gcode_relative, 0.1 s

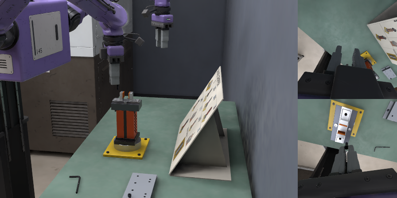R 385 -18 262, 0 -1 -100, 54 -84 1, 8. L 458 338 331, 0 0 -100, 72 -69 0, 28. Base. Camera 838 -1147 593, -27 91 -31, 96 28 0

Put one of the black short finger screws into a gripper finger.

T1 G91 G1 X-0.8 Y1.1 Z-7.8 A0.0 B0.0 C0.0 S0.0
